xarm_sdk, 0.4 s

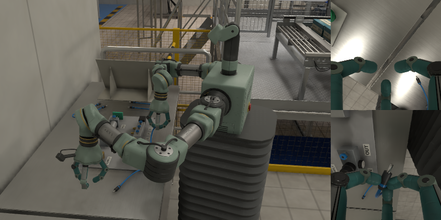R 323 57 138, 3 19 -98, -97 26 2, 7, tips 0 -16 132, 5 7 130, -7 7 130. L 373 560 191, 3 17 -98, 98 -18 0, 32, tips 0 24 133, 21 -12 132, -21 -12 132. Base. Camera -172 1264 912, 31 -83 -46, -93 -36 0
right.set_servo_cartesian([322.9, 57.4, 138.4, 178.9, 10.8, -105.1])
right.set_gripper_position(42)
right.move_thumb(0.0, -16.2, 132.1)
right.move_index(5.2, 6.9, 130.2)
right.move_middle(-6.6, 7.1, 129.9)
left.set_servo_cartesian([372.6, 560.0, 191.2, -179.8, -10.0, 79.8])
left.set_gripper_position(191)
left.move_thumb(0.0, 24.0, 132.7)
left.move_index(20.8, -12.2, 132.3)
left.move_middle(-20.7, -11.7, 132.2)
base.move(0.0, 0.0, 0.0)

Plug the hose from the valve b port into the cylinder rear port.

right.set_servo_cartesian([321.8, 48.4, 131.2, 179.0, 9.4, -105.1])
right.set_gripper_position(0)
right.move_thumb(0.0, 2.8, 120.1)
right.move_index(-6.8, -8.0, 113.2)
right.move_middle(6.3, -9.8, 113.8)
left.set_servo_cartesian([372.4, 560.5, 191.0, -179.9, -10.0, 79.8])
left.set_gripper_position(192)
left.move_thumb(0.0, 23.4, 131.9)
left.move_index(21.0, -12.5, 132.4)
left.move_middle(-20.9, -11.8, 132.3)
base.move(0.0, -0.1, 0.0)
